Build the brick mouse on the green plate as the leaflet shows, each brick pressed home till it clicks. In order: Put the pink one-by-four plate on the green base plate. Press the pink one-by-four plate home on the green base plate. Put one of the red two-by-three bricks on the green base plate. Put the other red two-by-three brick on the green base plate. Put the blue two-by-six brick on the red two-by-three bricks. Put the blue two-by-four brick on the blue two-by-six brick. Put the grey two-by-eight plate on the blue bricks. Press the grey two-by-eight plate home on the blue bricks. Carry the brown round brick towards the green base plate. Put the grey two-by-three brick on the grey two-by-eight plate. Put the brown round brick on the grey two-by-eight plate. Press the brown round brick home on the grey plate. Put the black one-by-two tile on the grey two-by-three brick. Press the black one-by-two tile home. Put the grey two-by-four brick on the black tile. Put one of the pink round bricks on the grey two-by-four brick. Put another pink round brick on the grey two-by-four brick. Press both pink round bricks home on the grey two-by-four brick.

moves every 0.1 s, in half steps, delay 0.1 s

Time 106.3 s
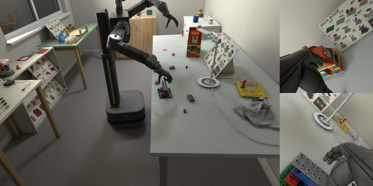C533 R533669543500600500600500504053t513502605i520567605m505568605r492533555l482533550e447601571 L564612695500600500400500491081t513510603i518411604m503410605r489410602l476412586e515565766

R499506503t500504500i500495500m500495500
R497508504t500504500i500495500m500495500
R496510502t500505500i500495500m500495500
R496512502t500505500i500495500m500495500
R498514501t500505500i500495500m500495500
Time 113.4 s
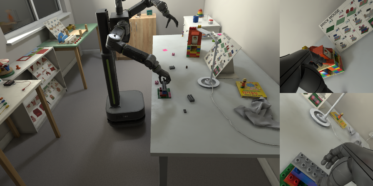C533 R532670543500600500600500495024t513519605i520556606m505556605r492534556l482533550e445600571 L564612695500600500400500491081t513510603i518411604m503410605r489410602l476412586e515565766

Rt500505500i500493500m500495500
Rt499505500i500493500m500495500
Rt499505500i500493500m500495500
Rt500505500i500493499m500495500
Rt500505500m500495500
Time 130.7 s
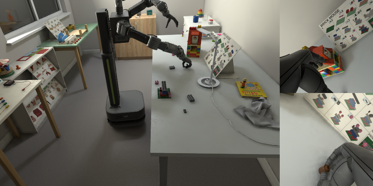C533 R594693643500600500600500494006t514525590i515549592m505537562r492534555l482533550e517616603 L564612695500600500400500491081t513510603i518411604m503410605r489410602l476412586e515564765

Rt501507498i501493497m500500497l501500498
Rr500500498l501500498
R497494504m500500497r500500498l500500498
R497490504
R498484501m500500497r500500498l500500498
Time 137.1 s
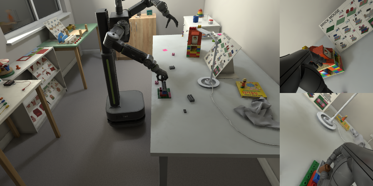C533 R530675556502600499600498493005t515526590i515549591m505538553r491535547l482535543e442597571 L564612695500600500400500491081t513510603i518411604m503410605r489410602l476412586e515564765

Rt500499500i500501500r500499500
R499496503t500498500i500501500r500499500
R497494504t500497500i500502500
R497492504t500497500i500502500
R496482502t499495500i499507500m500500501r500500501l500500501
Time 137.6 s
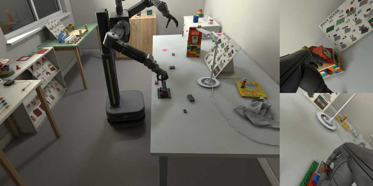C533 R531674556501600500600499493008t515523590i515551591m505538553r491535547l482535543e442597571 L564612695500600500400500491081t513510603i518411604m503410605r489410602l476412586e515564766

R498470501t499494500i499509500m500499504l501498502
R499452503t499497500m500498506r500499505l500499504
R499440503m500499506r500499504l500499503
R499436503m500500505
R498444501r500500502l500500501
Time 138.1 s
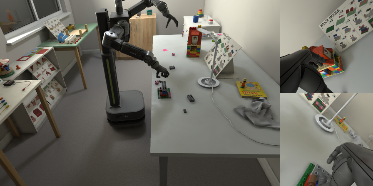C533 R530667556501600499600498493018t514518590i514560591m505536559r492534551l482533546e439596572 L564612695500600500400500491081t513510603i518411604m503410605r489410602l476412586e515564766

R496462502l500500501
Rm500500501r500500502l500500501
Rr500500502l500500501
Rr500500502l501500502
hold
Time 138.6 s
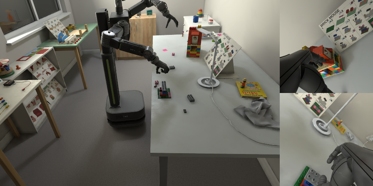C533 R530660556501600500600498493018t514518590i514560591m505536562r492534554l482533548e437595573 L564612695500600500400500491081t513510603i518411604m503410605r489410602l476412586e515564766

hold
Rl500500501
hold
B500499499
B499493496
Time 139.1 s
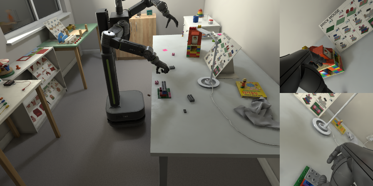C533 R530660556501600500600498493018t514518590i514560591m505536562r492534555l482533550e437595573 L564612695500600500400500491081t513510603i518411604m503410605r489410602l476412586e515564766

B498481491
B498469485
B497460480
B495453477
R499500498 B495449475
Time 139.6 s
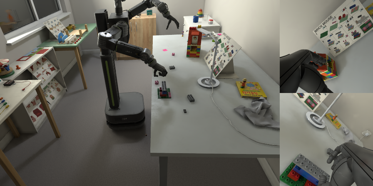C533 R524660540501600499599499489018t514518590i514560591m505536562r492534555l482533550e432595560 L564612678500600500400500495081t513510603i518411604m503410605r489410602l476412586e518564749

B495449475
B495453477
B496459480
B497468484
B498480490
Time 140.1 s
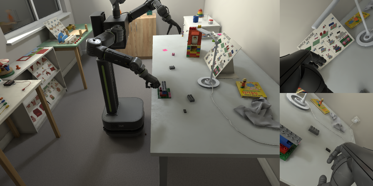C533 R509660505502600500598498480018t514518590i514560591m505536562r492534555l482533550e418595535 L560612639500600501400500504081t513510603i518411604m503410605r489410602l476412586e521564716

B499491495
B501492496
B502484492
B502472486
B502461481
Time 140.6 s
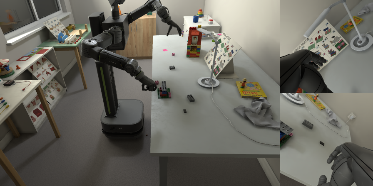C533 R504659497501600499597498477018t514518590i514560591m505536562r492534555l482533550e414595526 L559611629500600499400500507081t513510603i518411604m503410605r489410602l476412586e522564705

B502453477
B503450475
B503450475
B502452477
B502458479
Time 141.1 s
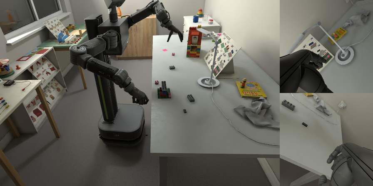C533 R487660461501600499595499468018t514518590i514560591m505536562r492534555l482533550e400595499 L555612587500600500401500517081t513510603i518411604m503410605r489410602l476412586e526564665

B502467483
B502477489
B501489495
hold
hold
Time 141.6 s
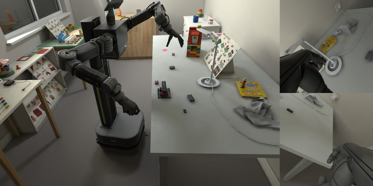C533 R478660445501600499593499464018t514518590i514560591m505536562r492534555l482533550e394595490 L552612568500600501402500521081t513510603i518411604m503410605r489410602l476412586e526564651

hold
hold
hold
hold
hold
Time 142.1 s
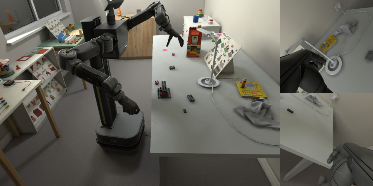C533 R478660446501600499593499464018t514518590i514560591m505536562r492534555l482533550e394595490 L552612568500600500402500521081t513510603i518411604m503410605r489410602l476412586e526564650

hold
hold
Li501500500r500513501l500504502
Li502500500m501500500r500537494l502524506
Lm502500500r502552471l505549493
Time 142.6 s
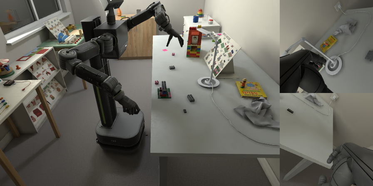C533 R478660446501600499593499464018t514518590i514560591m505536562r492534555l482533550e394595490 L552612569500600500402500521081t513510603i518411604m503410605r489419603l477416588e526564650

Lr502539456l506549469
Lr502518465l504527462
Lr501503484l501506472
Lr500500497l500499489
L497500504t500499500i500504501m500502500r500499496l500499496
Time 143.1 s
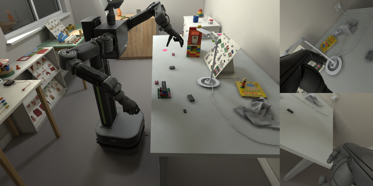C533 R478660446501600499593499464018t514518590i514560591m505536562r492534555l482533550e394595490 L552612569500600500402500521081t513511603i520411604m505410605r492467560l482468554e526564651

L502514520500508500500t500493501i500510501m500507500e499494519
L505532543500518500500t500488501i500514501m500512500e504504550
L509554572500530500500t500485501i500512500m500512500
L512570594500538500500t500488500i500504500m500512500
L517582607500544500500t500495500i500504500m500505500
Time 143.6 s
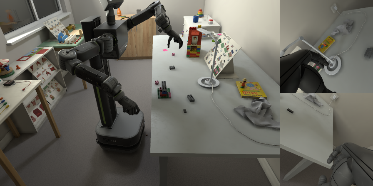C533 R478660446501600499593499464018t514518590i514560591m505536562r492534555l482533550e394595490 L553618576500600500406500533059t513497605i520427605m505424605r492466556l482467550e528567664

L517588611500548500500t500497500i500503500m500505500
L516592614500550500500t500493500m500502500r500500499e486566630
L517592616501550502500t500499500i501500500m500501500r500501500e473564623
L517592616501548502500i500501500m500501500e464560615
L517592616500548500500t500502500e456558603
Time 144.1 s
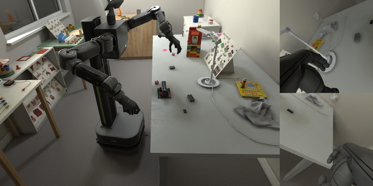C533 R478660446501600499593499464018t514518590i514560591m505536562r492534555l482533550e394594490 L557636598501600500422500562048t513490605i520429606m505429605r492466555l482467550e526579687

L517592616498548501500
L519592615500550500500r500499500
L519590615500550500500
L518590613500548500500
L515584608500546500500
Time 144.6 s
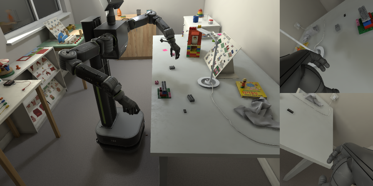C533 R478660446501600499593498464018t514518590i514560591m505536562r492534555l482533550e394595490 L561657624500600500450500587049t513491605i520430606m505430605r492466556l482467550e516592707

L515578599499542498500
L512564582499536498500
L509550563499528498500
L504530541500518500500
L502514520502510499500
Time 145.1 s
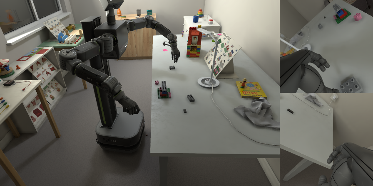C533 R478660446501600499593498464018t514518590i514560591m505536562r492534555l482533550e394595490 L564674645500600499479501598049t513491605i520430606m505430605r492466556l482467550e510603713

hold
hold
L498498501
hold
hold
hold
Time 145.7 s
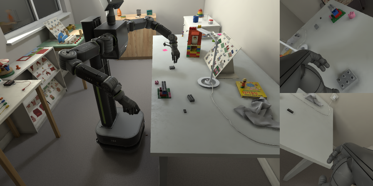C533 R478660446501600499593499464018t514518590i514560591m505536562r492534555l482533550e394595490 L564675646500600500482500598049t513491605i520430606m505430605r492466556l482467550e510603713

L496498502
hold
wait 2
L493520499e504500495
L489540497500498500500
L486552496
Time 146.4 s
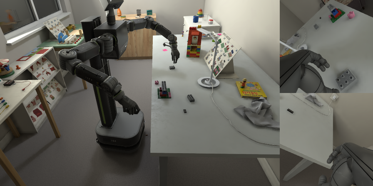C533 R478660446501600499593498464018t514518590i514560591m505536562r492534555l482533550e394595490 L564677646500600500482500598049t513491605i520430606m505430605r492466556l482467550e510603713

L486552496498496501500
L490546499
L494538501
L496528502
L498520501
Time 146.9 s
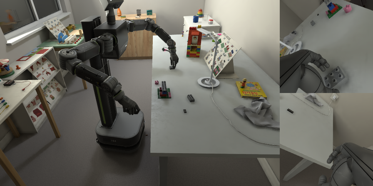C533 R478660446501600499593498464018t514518590i514560591m505536562r492534555l482533550e394595490 L562687645499600500480500598049t513491605i520430606m505430605r492466556l482467550e511607712

L500510500
hold
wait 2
Lt500495500i500505500m500506500
Lt500489500i500511500m500511500
Lt500488500i500512500m500511500
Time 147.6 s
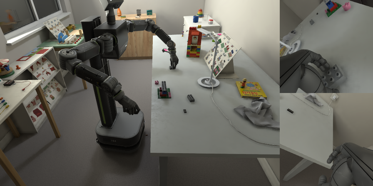C533 R478660446501600499593498464018t514518590i514560591m505536562r492534555l482533550e394595490 L562689645500600500480500598047t513491605i520431606m505431605r492466556l482467550e512609711

Lt500495499i500502499m500502499
Lt501484496i499507498m500508497r500500498l501500498
Lt503471490i499514496m500514495
Lt504466485i498519494m499519493r500500497l501500498
Ll500500498
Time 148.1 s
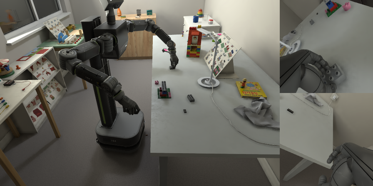C533 R478660446501600499593499464018t514518590i514560591m505536562r492534555l482533550e394595490 L562689645500600500480500598026t513479604i520441605m506441605r492466554l482467549e512609711

Lt503467486r500500498l500500498
Lt503469487i499518495m500517494r500500498l500500498
Lt502473490i499515496m500514495r500500498l500500498
Lt501477492i499512497m500512496r500500498
L498496501t500482495i499509498m500509497r500500498l500499498
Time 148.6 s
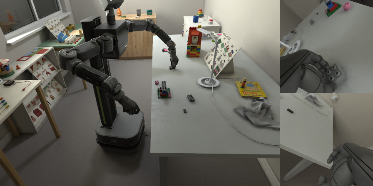C533 R478660446501600499593499464018t514518590i514560591m505536562r492534555l482533550e394595490 L562689645500600500480500598026t513479604i520441605m505441605r492466551l482467546e512609711

L498488501t500486497i500507499m500507498r500500498
L499476503t500489497i500506499m500506498r500499498l500499498
L499464503t500490498i500505499m500505499
L499452503l500499499
L498444501t500485496i499507498m500508497r500499499e494470510
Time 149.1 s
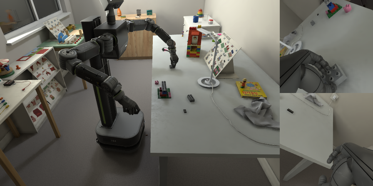C533 R478660446501600499593499464018t514518590i514560591m505536562r492534555l482533550e394595490 L562685645500600500480500598027t513481604i520441605m505441605r492465548l482466543e510606713

L499450503t501481495i499509498m499510497
L498470501t502480495
L498488501500500500500t502478493i499510497m499510496r499499500
hold
Lt502480494
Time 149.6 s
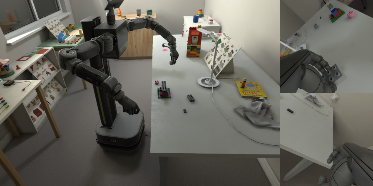C533 R478660446501600499593499464018t514518590i514560591m505536562r492534555l482533550e394594489 L562677645500600500480500598026t512480604i520441605m505441605r492464547l482465543e510603714

Li499509498m500510497
L492496486500502500500
L483490457500504500500
L475482420500506500500
L465474389500508500500e545482453
